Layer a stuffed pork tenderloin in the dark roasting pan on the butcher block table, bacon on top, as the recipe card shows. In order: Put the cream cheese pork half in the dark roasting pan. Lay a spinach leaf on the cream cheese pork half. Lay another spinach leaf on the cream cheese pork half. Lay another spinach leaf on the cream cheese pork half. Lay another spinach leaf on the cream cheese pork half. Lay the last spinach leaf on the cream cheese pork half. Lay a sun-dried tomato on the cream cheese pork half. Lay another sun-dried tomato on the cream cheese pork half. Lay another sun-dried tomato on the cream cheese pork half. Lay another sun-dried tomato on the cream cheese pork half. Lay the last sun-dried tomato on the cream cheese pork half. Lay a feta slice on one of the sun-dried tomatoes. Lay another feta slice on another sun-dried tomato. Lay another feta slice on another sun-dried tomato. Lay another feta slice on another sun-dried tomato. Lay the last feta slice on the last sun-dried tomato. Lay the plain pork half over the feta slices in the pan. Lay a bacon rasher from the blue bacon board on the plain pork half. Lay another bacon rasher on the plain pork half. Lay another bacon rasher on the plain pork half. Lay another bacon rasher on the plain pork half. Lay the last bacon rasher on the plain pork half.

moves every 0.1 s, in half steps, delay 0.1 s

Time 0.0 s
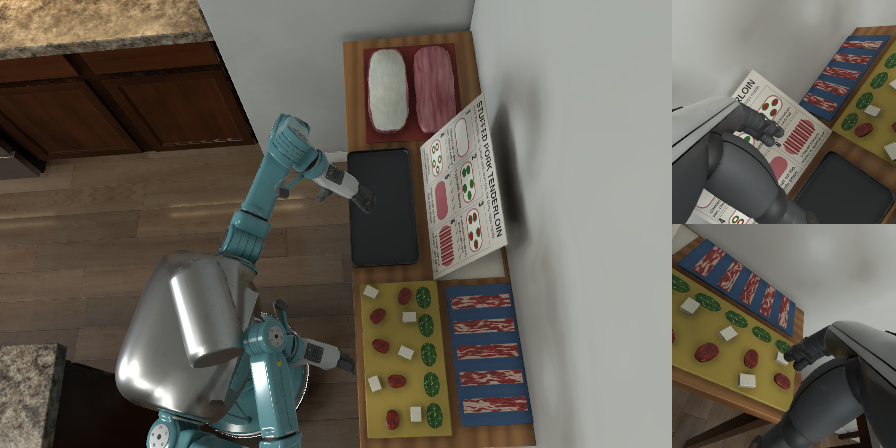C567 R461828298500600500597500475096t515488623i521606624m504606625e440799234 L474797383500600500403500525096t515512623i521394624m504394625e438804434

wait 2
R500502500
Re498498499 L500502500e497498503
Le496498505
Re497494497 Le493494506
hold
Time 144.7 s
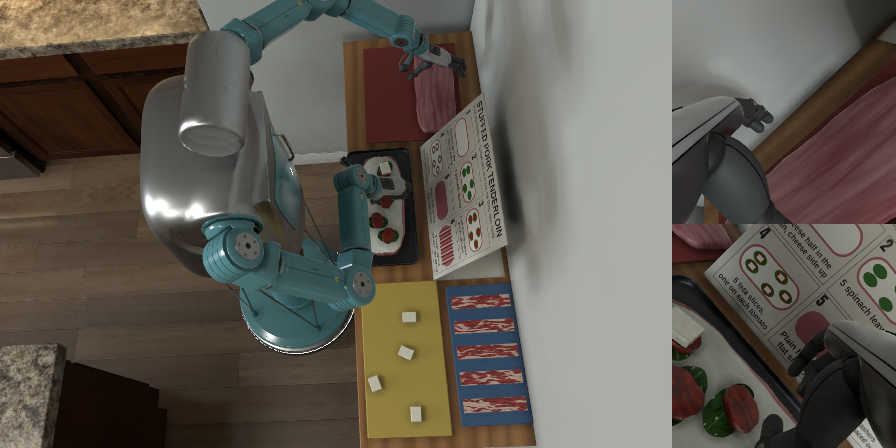C567 R502859407500600500598500519029t516516607i516577608m507544574e475808326 L539859514500600500400500499096t515532611i521375612m504375613e456771514

R514502388498508500500e486480400
R514504388498508502500e479476404
R514502388500508502500e475470404
R514502386500508500500e469464406
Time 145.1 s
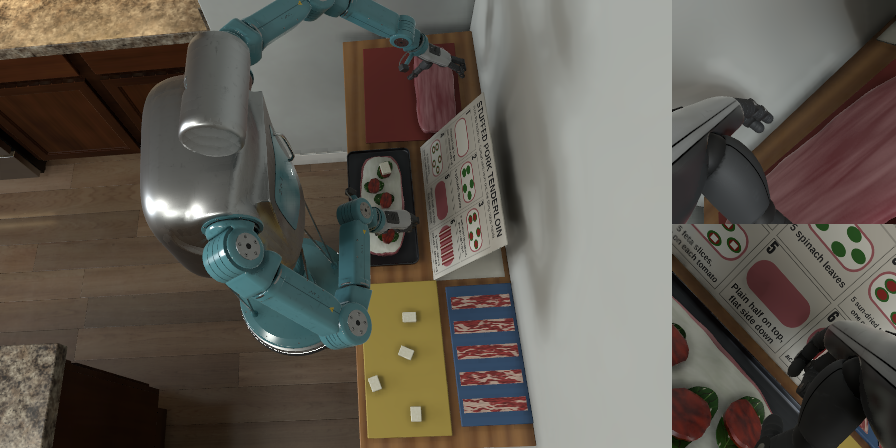C567 R505860386500600500599500514029t516516607i516577608m507544574e472804310 L539859514500600500400500499096t515532611i521375612m504375613e456771514

R514502386500508500500e465460411
R514504388500510500500e463456417
R514508388500510500500e461452425
R514510390500508500500
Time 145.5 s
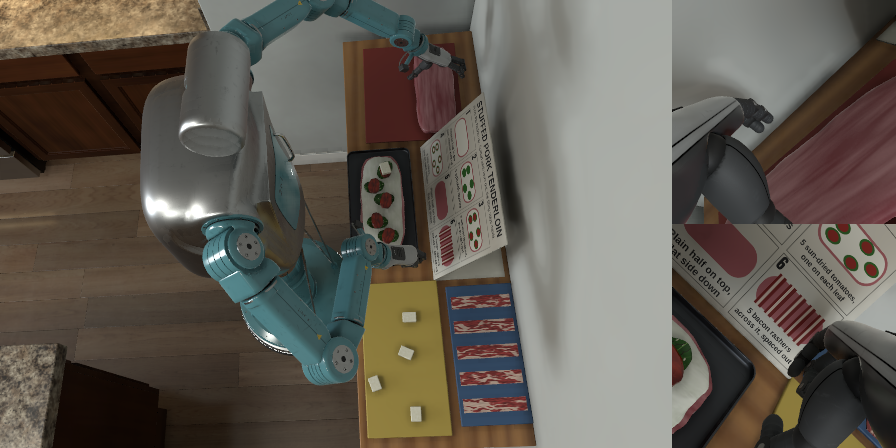C567 R508860359500600500600500507029t516516607i516577608m507544574e463793286 L539859514500600500400500499096t515532611i521375612m504375613e456771514

R514510394498506500500
R511508404498506500500
R509508422500506500500
R507506442500506500500
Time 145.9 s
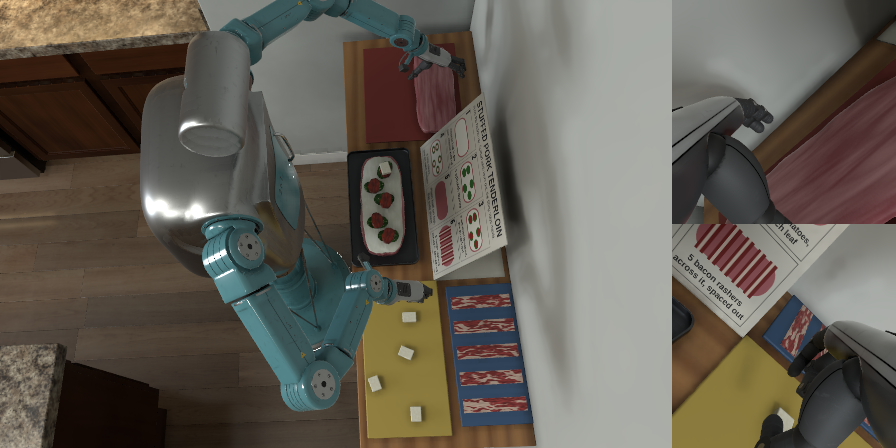C567 R510862338500600500600500502029t516516607i516577608m507544574e455785276 L539859514500600500400500499096t515532611i521375612m504375613e456771514

R504504468
hold
hold
hold
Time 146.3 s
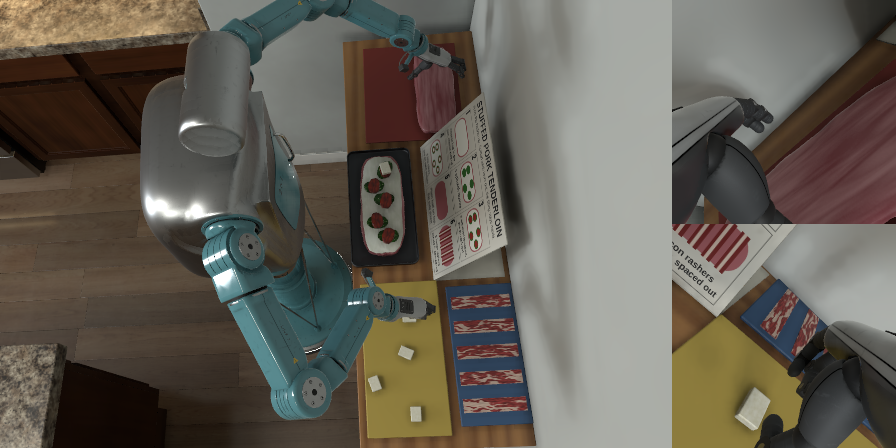C567 R511863332500600500600500500029t516516607i516577608m507544574e453783274 L539859514500600500400500499096t515532611i521375612m504375613e456771514

R500518500
R500538500
R500550500500498500500
R500550500
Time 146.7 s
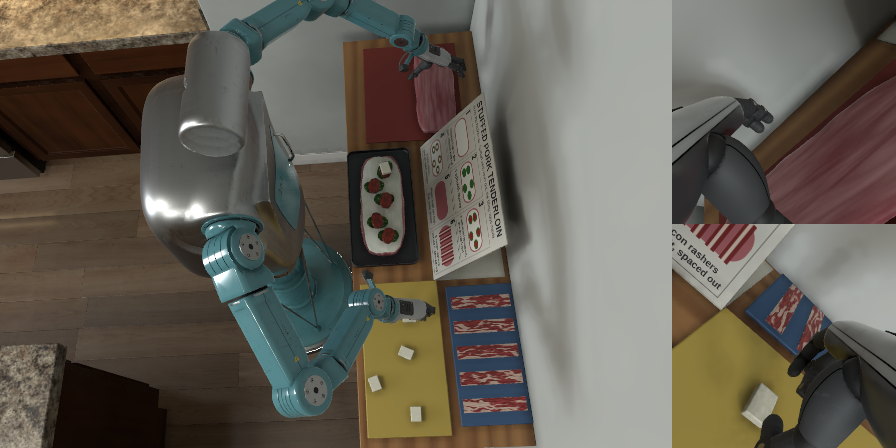C567 R511870332500600500600500501029t516516607i516577608m507544574e453786276 L539859514500600500400500499096t515532611i521375612m504375613e456771514

R500538500
R500526502e506510508
R500514500
R500504500
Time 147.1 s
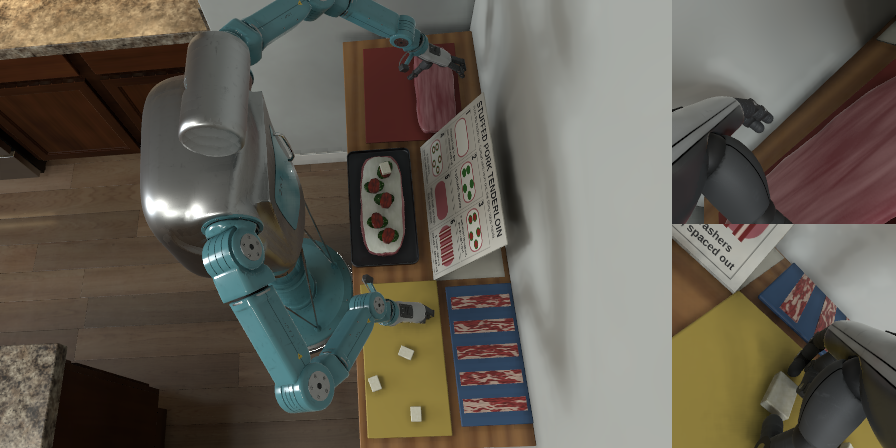C567 R511876332500600500600500501029t516516607i516577608m507544574e454789278 L539859514500600500400500499096t515532611i521375612m504375613e456771514

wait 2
Rt501504499i500497500
Rt501506499i501495500
Ri501495500
Ri501495500
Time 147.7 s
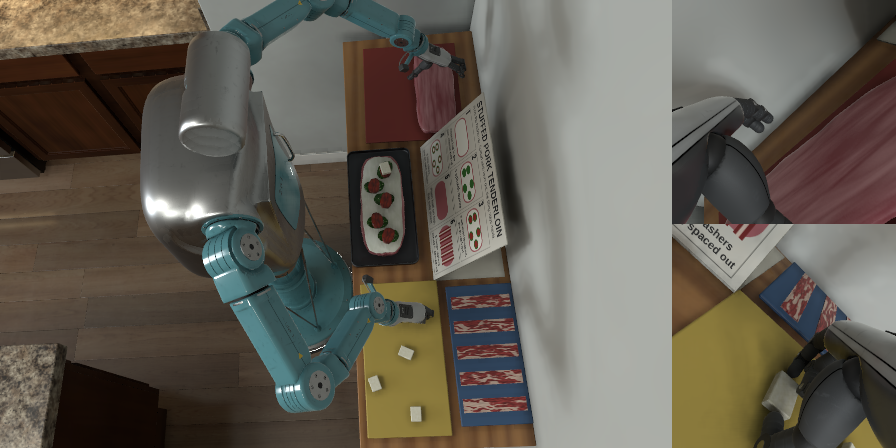C567 R511876332500600500600500501025t516520607i516574608m507544574e454789278 L539859514500600500400500499096t515532611i521375612m504375613e456771514

Rt500502500i500495500
Rt500497500i500499500
Rt500499500i500499499m500500499
Rt500502499i501497498m500500497
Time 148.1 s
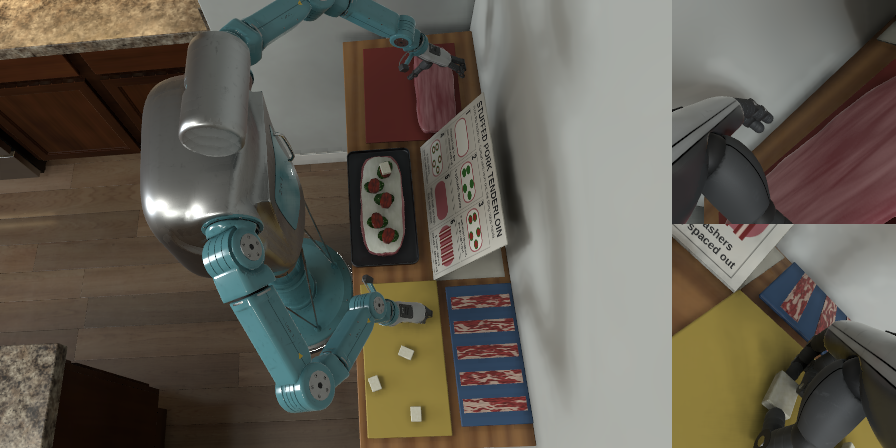C567 R511876332500600500600500501022t516520606i517570608m507544574e454789278 L539859514500600500400500499096t515532611i521375612m504375613e456771514

Rt500504499i501495498
Rm500500497
Rt501505499i501494499m500500497
Rm500500497
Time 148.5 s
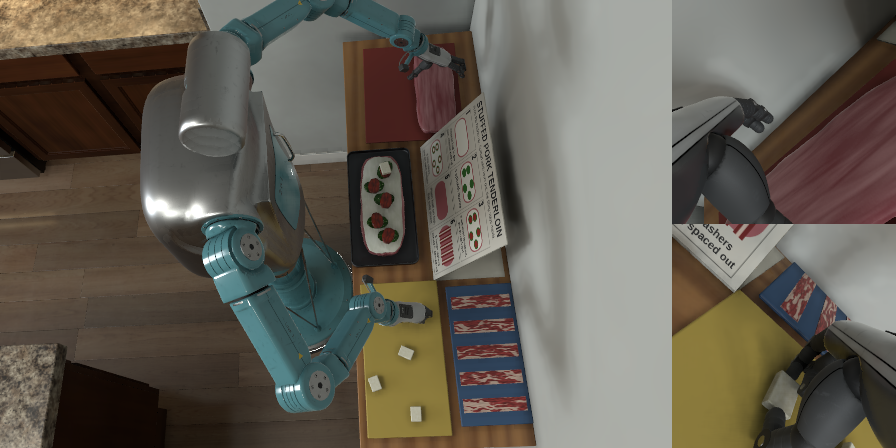C567 R511876332500600500600500501019t517522606i517569607m507544571e454789278 L539859514500600500400500499096t515532611i521375612m504375613e456771514

Rt500505499m500500497
R500494500i501493498m500500497
R500484500m500500497
R500474500
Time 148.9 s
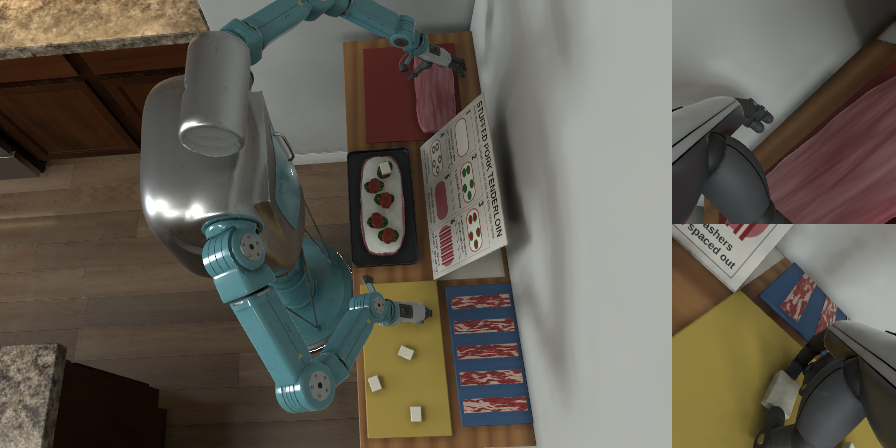C567 R511875332500600500600500501019t517523607i517569608m507544567e454788278 L539859514500600500400500499096t515532611i521375612m504375613e456771514

R500466500m500500497
R500464500
R500466500
R500480498m500501499
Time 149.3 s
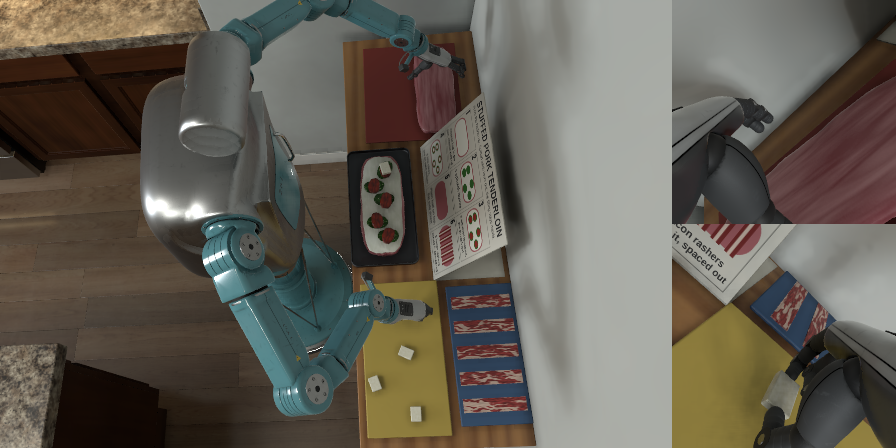C567 R511868332500600500600500501019t517523607i517569608m507544563e454785275 L539859514500600500400500499096t515532611i521375612m504375613e456771514

hold
R500498500
hold
R500498504
